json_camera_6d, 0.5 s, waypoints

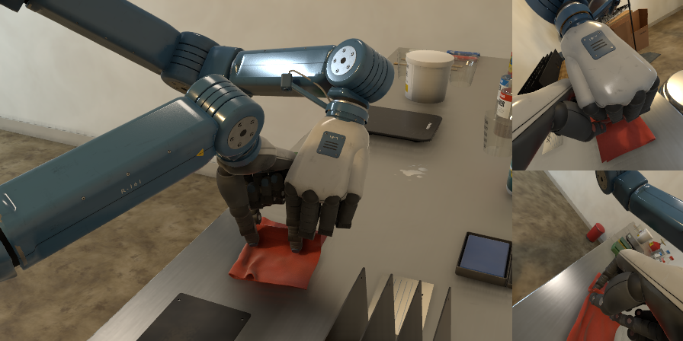R -4 99 941, 14 90 41, 20 -43 88, 0, tips 21 56 175, 23 77 176, 10 64 89, -14 62 79, -31 60 72. L 69 106 913, -11 87 49, 35 -43 83, 0, tips 21 -55 178, 23 -76 179, 9 -63 91, -14 -58 81, -31 -59 73. Camera 530, -1 -90 -44
{"right": {"position": [-0.004, 0.099, 0.941], "rotation": [-0.970, 0.038, 0.242, 0.203, -0.429, 0.880], "gripper": 0.000, "thumb": [0.021, 0.056, 0.175], "index": [0.023, 0.077, 0.176], "middle": [0.010, 0.064, 0.089], "ring": [-0.014, 0.062, 0.079], "little": [-0.031, 0.060, 0.072]}, "left": {"position": [0.069, 0.106, 0.913], "rotation": [-0.929, -0.266, 0.259, 0.354, -0.425, 0.833], "gripper": 0.000, "thumb": [0.021, -0.055, 0.178], "index": [0.023, -0.076, 0.179], "middle": [0.009, -0.063, 0.091], "ring": [-0.014, -0.058, 0.081], "little": [-0.031, -0.059, 0.073]}}

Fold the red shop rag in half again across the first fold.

{"right": {"position": [-0.004, 0.085, 0.936], "rotation": [-0.970, 0.037, 0.242, 0.203, -0.428, 0.881], "gripper": 0.000, "thumb": [0.023, 0.069, 0.170], "index": [0.025, 0.065, 0.172], "middle": [0.010, 0.064, 0.089], "ring": [-0.015, 0.062, 0.078], "little": [-0.031, 0.060, 0.071]}, "left": {"position": [0.070, 0.098, 0.908], "rotation": [-0.925, -0.268, 0.269, 0.362, -0.406, 0.839], "gripper": 0.000, "thumb": [0.023, -0.077, 0.170], "index": [0.027, -0.053, 0.170], "middle": [0.009, -0.065, 0.089], "ring": [-0.014, -0.062, 0.079], "little": [-0.030, -0.059, 0.072]}}
